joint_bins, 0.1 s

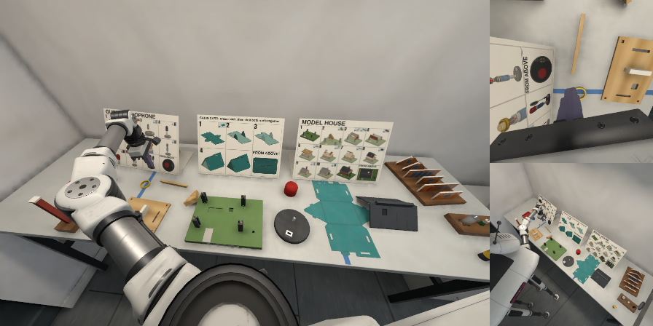R joints -49 94 95 48 83 89 95, 859 294 127, 0 -1 -100, -100 5 0, 0. Torso joints 675. Base. Camera 250 -17 650, 70 -15 -70, -21 -98 0

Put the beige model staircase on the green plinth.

126 126 125 130 121 134 127 53 128 128 128 128
